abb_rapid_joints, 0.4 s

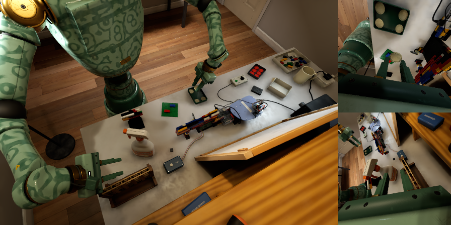R joints 43 48 -23 74 -116 102 -77, 530 -334 289, 20 69 -70, 81 -52 -28, 31. L joints 63 46 -79 90 111 -83 -50, 450 206 163, -11 -33 -94, 93 -37 3, 30. Torso joints 408. Base. Camera 712 -316 855, -32 38 -87, 72 70 5
T_ROB_R: MoveAbsJ [42.7,48.4,-22.9,74.5,-116.2,101.9,-77.5], vmax, fine, tool0;
T_ROB_R: g_MoveTo 31.4;
T_ROB_L: MoveAbsJ [62.5,46.3,-78.9,89.6,111.5,-83.0,-50.1], vmax, fine, tool0;
T_ROB_L: g_MoveTo 30.2;
Set_torso [407.6];
Set_base [0.0,0.0,0.0];

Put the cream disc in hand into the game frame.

T_ROB_R: MoveAbsJ [40.3,43.6,-14.9,88.1,-118.2,106.1,-37.5], vmax, fine, tool0;
T_ROB_R: g_MoveTo 39.4;
T_ROB_L: MoveAbsJ [65.1,40.9,-76.3,94.0,111.1,-78.8,-40.8], vmax, fine, tool0;
T_ROB_L: g_MoveTo 24.3;
